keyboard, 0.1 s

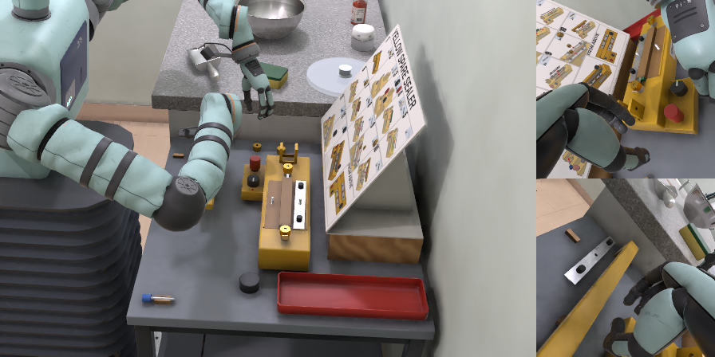R -71 888 1255, 2 100 0, 4 0 100, 10, tips 14 23 90, 14 55 92, 5 37 62. L 2 818 1347, 0 100 -1, -67 0 74, 29, tips 12 -19 105, 18 -60 105, 4 -60 106. Base. Camera 1769, 2 60 80, 100 -4 0

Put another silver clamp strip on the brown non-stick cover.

R> a15 f5 w17 x1
